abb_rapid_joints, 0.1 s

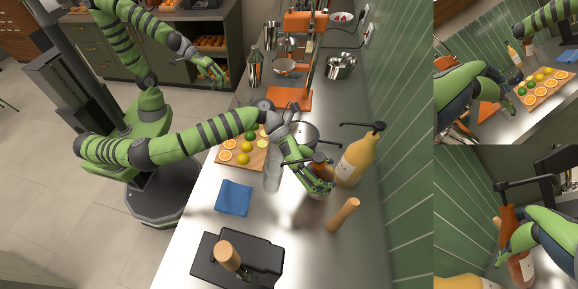R joints 6 67 60 52 45 -81 -29, 956 -188 179, 87 2 -50, 2 -100 0, 68, tips 14 -1 147, 23 79 144, 6 86 144. L joints -129 25 -123 138 -68 -12 63, 509 151 172, 41 -11 -91, -87 24 -42, 37, tips 15 -15 147, 23 -67 143, 6 -67 144. Torso joints 374. Camera 828 -546 707, -30 56 -77, 94 32 -14
T_ROB_R: MoveAbsJ [5.6,67.4,60.5,52.0,45.0,-81.3,-28.7], vmax, fine, tool0;
T_ROB_R: g_MoveTo 68.4;
T_ROB_R: Set_thumb [14.1,-1.0,147.3];
T_ROB_R: Set_index [22.8,78.5,144.0];
T_ROB_R: Set_middle [5.9,86.3,144.0];
T_ROB_L: MoveAbsJ [-129.5,25.4,-123.2,138.3,-68.4,-11.8,63.1], vmax, fine, tool0;
T_ROB_L: g_MoveTo 37.2;
T_ROB_L: Set_thumb [15.2,-14.5,146.5];
T_ROB_L: Set_index [23.1,-66.6,143.5];
T_ROB_L: Set_middle [5.9,-66.8,143.6];
Set_torso [373.6];

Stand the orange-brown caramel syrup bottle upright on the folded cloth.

T_ROB_R: MoveAbsJ [5.7,67.0,60.6,52.2,45.3,-81.7,-29.3], vmax, fine, tool0;
T_ROB_R: g_MoveTo 50.9;
T_ROB_R: Set_thumb [19.0,21.0,150.3];
T_ROB_R: Set_index [21.4,54.3,137.6];
T_ROB_R: Set_middle [6.2,73.8,141.0];
T_ROB_L: MoveAbsJ [-129.3,25.5,-123.1,138.4,-68.2,-11.9,63.0], vmax, fine, tool0;
T_ROB_L: g_MoveTo 37.3;
T_ROB_L: Set_thumb [15.3,-14.4,146.5];
T_ROB_L: Set_index [23.0,-66.7,143.4];
T_ROB_L: Set_middle [5.9,-66.9,143.6];
